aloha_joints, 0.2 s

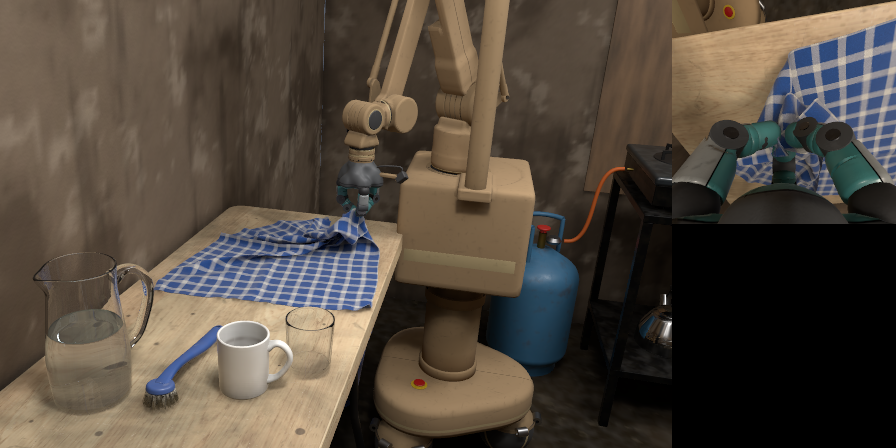R joints -57 29 160 0 90 5, 240 326 105, 0 0 -100, 61 79 0, 7, tips 0 -15 115, 11 6 114, -12 7 115. Torso joints 64. Camera -14 1713 592, 20 -91 -35, -97 -23 4
[-0.998, 0.503, 2.801, 0.004, 1.571, 0.086, 0.05, 0.000, -0.015, 0.115, 0.011, 0.006, 0.114, -0.012, 0.007, 0.115, 0.064]

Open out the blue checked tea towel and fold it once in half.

[-1.022, 0.586, 2.834, 0.004, 1.571, 0.111, 0.00, 0.000, -0.006, 0.109, -0.001, 0.000, 0.102, 0.001, -0.001, 0.101, 0.064]
